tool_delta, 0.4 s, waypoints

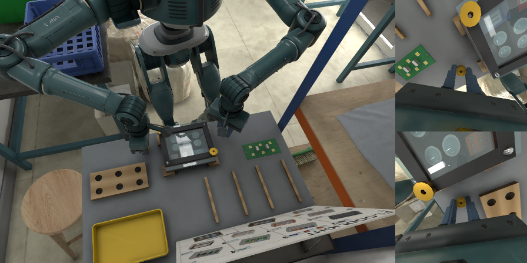R -151 708 349, 0 100 1, 5 1 -100, 22. L 106 689 402, 0 100 0, -85 0 53, 22. Base. Camera 738, 2 86 50, 100 -3 0

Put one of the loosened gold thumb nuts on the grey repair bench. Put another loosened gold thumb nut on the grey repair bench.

R500500516500500512478 L500501531500501552478 B500500500
